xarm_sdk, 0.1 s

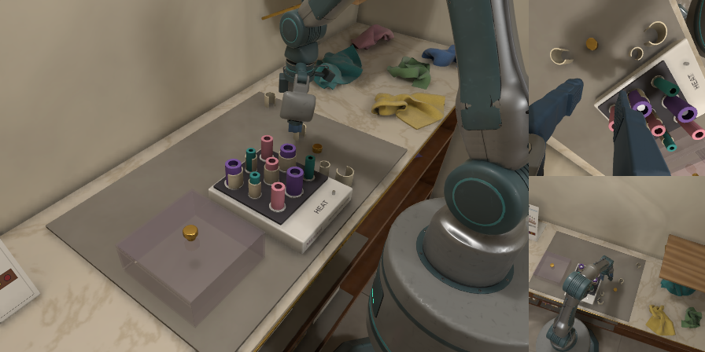R 431 -255 147, 1 1 -100, -28 96 1, 53. Camera 239 601 727, 23 -73 -65, -95 -31 1
arm.set_servo_cartesian([430.6, -254.6, 147.0, 179.5, 0.5, -163.9])
arm.set_gripper_position(497)

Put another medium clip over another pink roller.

arm.set_servo_cartesian([439.6, -311.9, 128.5, 180.0, 0.0, -171.3])
